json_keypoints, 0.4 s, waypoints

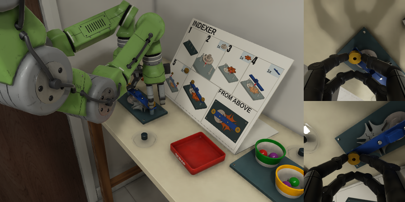R 499 28 60, 6 -4 -100, 50 86 0, 19, tips 19 -18 146, 18 17 146, -18 6 142, -18 -6 142. L 473 176 60, -10 -10 -99, 69 -72 0, 20, tips 18 18 146, 18 -18 146, -18 -6 142, -18 6 142. Base. Camera 66 -574 569, 47 68 -56, 82 -57 -1
{"right": {"points": [491.0, 33.5, 179.4, 488.7, 11.4, 59.8, 508.5, 45.5, 59.6], "thumb": [19.2, -18.2, 146.4], "index": [18.4, 17.3, 146.1], "middle": [-18.4, 5.7, 142.0], "ring": [-18.4, -5.7, 142.0]}, "left": {"points": [484.9, 186.9, 178.6, 486.6, 161.1, 59.7, 459.0, 189.9, 59.8], "thumb": [18.1, 18.3, 146.4], "index": [18.4, -17.6, 145.9], "middle": [-18.4, -5.8, 142.1], "ring": [-18.4, 5.8, 142.1]}, "base": [0.0, 0.0, 0.000]}

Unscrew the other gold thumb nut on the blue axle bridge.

{"right": {"points": [490.8, 38.7, 179.5, 504.5, 31.8, 59.8, 493.8, 54.5, 59.9], "thumb": [18.9, -2.9, 140.6], "index": [18.4, -4.1, 137.7], "middle": [-18.4, -3.8, 137.3], "ring": [-18.4, 3.8, 137.3]}, "left": {"points": [484.1, 186.8, 178.9, 499.0, 172.3, 60.1, 474.0, 168.2, 60.1], "thumb": [18.4, 2.9, 139.9], "index": [18.4, 2.2, 137.3], "middle": [-18.4, 3.1, 138.1], "ring": [-18.4, -3.1, 138.1]}, "base": [-0.2, 0.0, 0.000]}
